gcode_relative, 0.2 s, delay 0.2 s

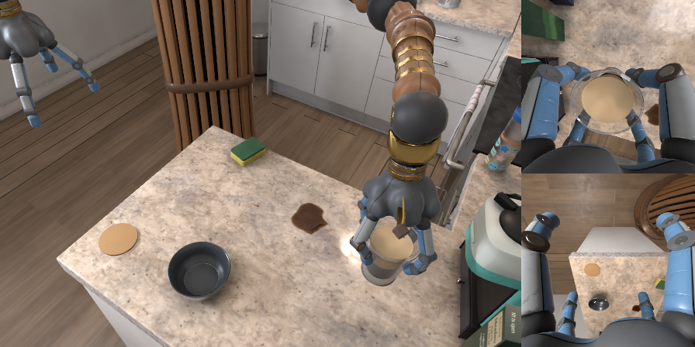R 474 -418 309, 0 0 -100, 0 100 0, 195, tips 0 -110 179, 109 0 179, 0 109 179, -109 0 179. L 956 250 177, 21 1 -98, 25 -97 5, 83, tips 0 52 179, 53 0 179, 0 -51 179, -52 0 179. Camera 1288 -86 800, -67 15 -72, 21 98 1

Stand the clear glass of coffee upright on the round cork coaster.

T1 G91 G1 X0.1 Y0.1 Z0.0
T2 G91 G1 X-16.5 Y-36.7 Z-0.2 A0.0 B0.0 C0.0 S68.7
